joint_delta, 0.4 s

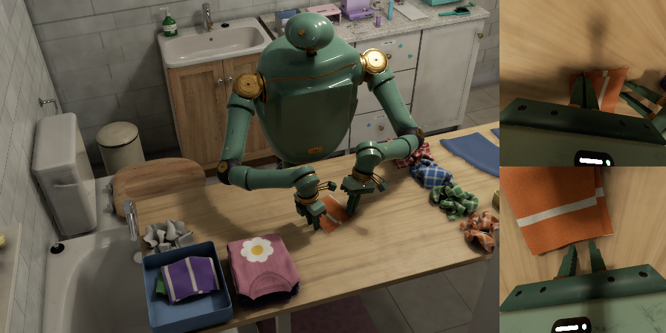R joints 63 30 -52 96 107 -125 -12, 524 -145 14, -1 15 -99, 96 29 4, 24. L joints 62 14 -57 98 88 -111 115, 511 -7 24, 15 -31 -94, 21 -92 34, 2. Torso joints 239. Base. Camera 1690 -587 1243, -77 16 -62, 26 96 -7

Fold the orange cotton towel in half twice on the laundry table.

R498500500500497501498501 L463528528540469550471503 B500500500
